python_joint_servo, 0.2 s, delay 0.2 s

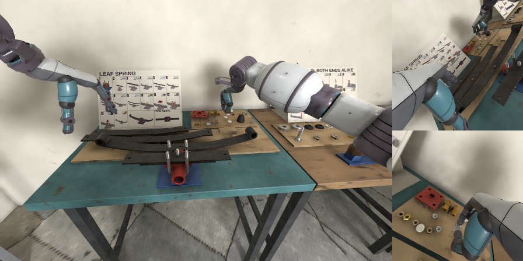R joints 123 36 -75 75 61 -71 38, 988 -210 77, 0 0 -100, 100 1 0, 5, tips 24 39 133, 27 75 135, 9 55 81. L joints 113 63 -49 115 81 -86 24, 698 276 203, 0 0 -100, -91 41 0, 119, tips 21 14 152, 30 -130 154, 6 -130 154. Torso joints 278. Base. Head -4 31. Camera 268 -6 400, 85 -6 -52, -7 -100 0
right.servo_j([2.139, 0.632, -1.317, 1.302, 1.067, -1.247, 0.671])
right.gripper.move(0.005)
right.move_thumb(0.024, 0.039, 0.133)
right.move_index(0.027, 0.075, 0.135)
right.move_middle(0.009, 0.055, 0.081)
left.servo_j([1.979, 1.096, -0.850, 2.015, 1.421, -1.501, 0.425])
left.gripper.move(0.119)
left.move_thumb(0.021, 0.014, 0.152)
left.move_index(0.030, -0.130, 0.154)
left.move_middle(0.006, -0.130, 0.154)
torso.move(0.278)
base.move(0.000, 0.000, 0.000)
head.move(-0.070, 0.542)

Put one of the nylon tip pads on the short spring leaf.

right.servo_j([2.169, 0.680, -1.297, 1.430, 1.082, -1.333, 0.728])
right.gripper.move(0.000)
right.move_thumb(0.025, 0.043, 0.131)
right.move_index(0.027, 0.071, 0.134)
left.servo_j([1.972, 1.098, -0.852, 2.017, 1.417, -1.495, 0.426])
torso.move(0.282)
